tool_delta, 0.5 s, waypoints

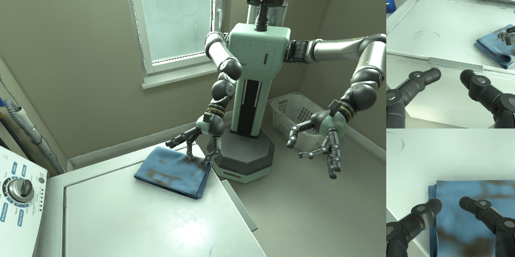R 4 526 438, -36 57 -74, -92 -12 36, 19, tips 0 -19 145, 23 103 129, 0 18 147, -23 102 129. L 278 451 406, -80 38 -47, -51 0 86, 22, tips 0 20 145, 23 -103 129, 0 -19 147, -23 -101 131. Camera 1537, -2 67 74, 100 3 0

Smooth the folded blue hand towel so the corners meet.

R495518508500500500501t500499499i500500500m500501500r500500500 L500500500500500500501t500500500i500500499m500500501r500497497
